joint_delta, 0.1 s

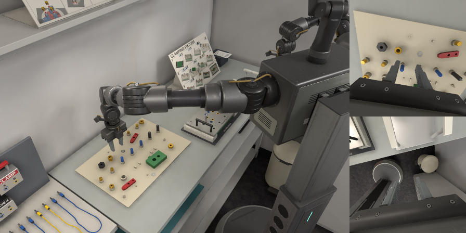R joints 108 37 -116 127 -70 3 -33, 427 -252 201, 0 0 -100, 50 -87 0, 44. L joints 94 71 -123 70 -63 11 -64, 424 674 93, 0 0 -100, 42 -91 0, 41. Torso joints 854. Base. Camera -552 832 1043, 70 -33 -63, -43 -90 0

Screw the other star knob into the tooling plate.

R500500500499500500500500 L468488486364515571431500 B500500500
